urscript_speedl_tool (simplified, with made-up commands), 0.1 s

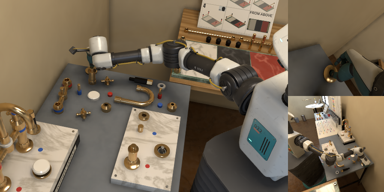R -173 922 1160, -2 100 4, -28 -4 96, 11, tips 16 28 125, 15 66 125, 6 43 75, -9 40 66, -21 39 59. Base. Camera 938, 6 69 73, 100 -8 0

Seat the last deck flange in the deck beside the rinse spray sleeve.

speedl(in_tool([-0.019, 0.002, 0.000, 0.01, -0.03, 0.04]), a=5)
rq_move(221)
set_thumb([0.000, 0.000, 0.000])
set_index([0.000, 0.000, 0.000])
set_middle([0.000, 0.000, 0.000])
set_ring([0.000, 0.000, 0.000])
set_little([0.000, 0.000, 0.000])
set_base([0.000, 0.000, 0.00])
